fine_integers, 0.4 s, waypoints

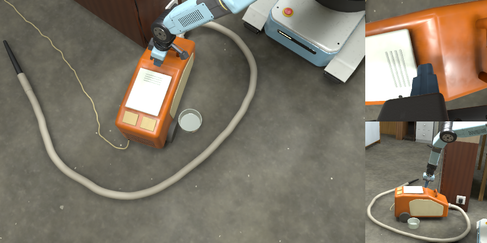R 819 -363 313, 22 -12 -97, -93 -32 -17, 0. Camera 1214 99 1502, -21 -20 -96, -60 80 -3
81923,-36338,31253,-24977,18183,-3899,0

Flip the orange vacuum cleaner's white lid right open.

82955,-35907,28161,-25654,18539,-3289,29
